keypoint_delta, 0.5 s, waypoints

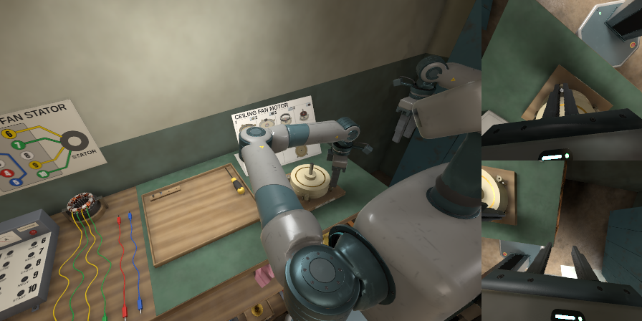R 590 553 758, 0 100 0, 90 0 43, 52. L 332 715 686, 0 100 0, -33 0 -94, 10. Base. Camera 775, -5 63 77, 100 8 0

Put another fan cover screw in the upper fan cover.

R500500500 L500500501496500488504500511 B500500500
